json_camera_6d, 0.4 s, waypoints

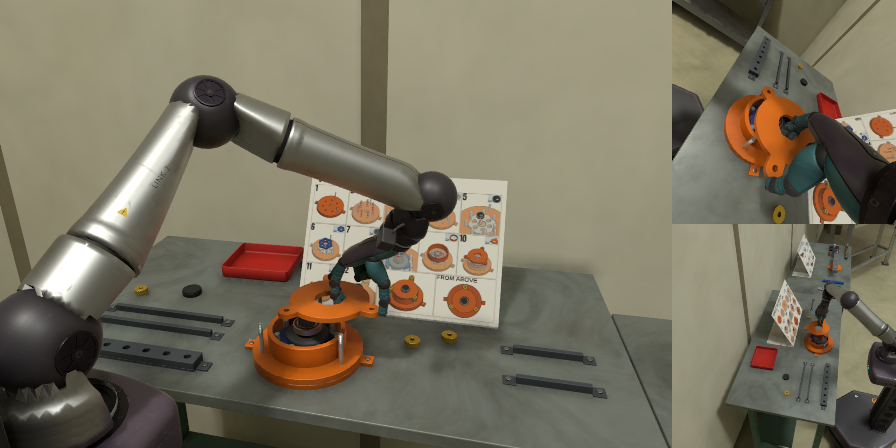R 43 137 916, 2 93 36, -87 -16 47, 68, tips 16 5 125, 24 88 125, 7 89 125, -10 43 56, -22 41 51. Base. Camera 586, -1 -93 -36
{"arm": {"position": [0.043, 0.137, 0.916], "rotation": [-0.499, 0.325, -0.803, -0.866, -0.165, 0.472], "gripper": 0.068, "thumb": [0.016, 0.005, 0.125], "index": [0.024, 0.088, 0.125], "middle": [0.007, 0.089, 0.125], "ring": [-0.010, 0.043, 0.056], "little": [-0.022, 0.041, 0.051]}, "base": [0.000, 0.000, 0.000]}

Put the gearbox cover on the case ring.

{"arm": {"position": [0.011, 0.136, 0.904], "rotation": [-0.615, 0.294, -0.732, -0.789, -0.216, 0.576], "gripper": 0.054, "thumb": [0.018, 0.046, 0.117], "index": [0.023, 0.065, 0.123], "middle": [0.006, 0.073, 0.123], "ring": [-0.010, 0.043, 0.056], "little": [-0.021, 0.041, 0.051]}, "base": [0.000, 0.000, 0.000]}
